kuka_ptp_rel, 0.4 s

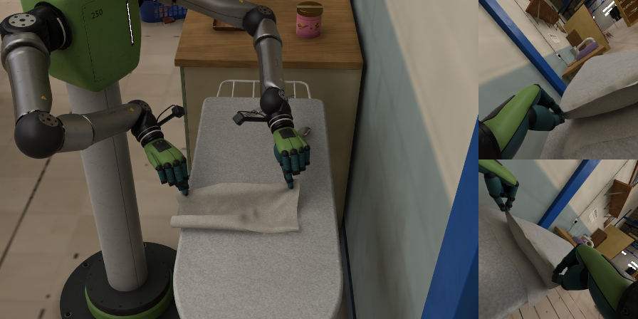R joints 83 41 -121 131 8 -104 123, 474 -194 939, 42 -17 -89, 83 -34 45, 0, tips 14 41 125, 17 52 126, 6 45 63, -10 43 56, -22 42 51. L joints 69 25 -89 79 23 -16 53, 683 -38 944, 39 -36 -85, -63 57 -53, 0, tips 13 -41 125, 16 -53 126, 7 -45 63, -10 -43 56, -22 -42 51. Camera 1206 -1059 1924, -43 65 -62, 84 54 -1

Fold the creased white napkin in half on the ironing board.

R: PTP_REL {A1 10.50, A2 13.33, A3 3.72, A4 -0.79, A5 11.69, A6 14.77, A7 -11.83}
L: PTP_REL {A1 2.90, A2 -12.11, A3 4.31, A4 -8.04, A5 -3.30, A6 -12.26, A7 5.19}
